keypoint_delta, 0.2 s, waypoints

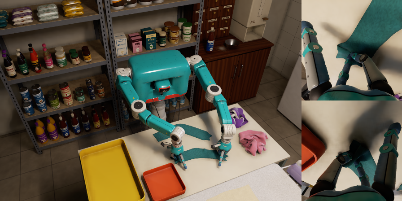R 135 1291 968, 2 100 -3, 86 0 52, 2, tips 0 -4 125, 94 0 111, 0 12 125, -94 0 111. L 421 1290 986, -3 100 -8, -93 0 37, 0, tips 0 5 125, 96 0 109, 0 -2 126, -92 0 112. Base. Camera 1307, -1 64 76, 100 2 0

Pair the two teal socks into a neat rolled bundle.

R500503499504499503496499499t500509494i498500501m500483492r502500501 L500504500499500501499500501t500488494i495500504m500510490r501500501 B500500500
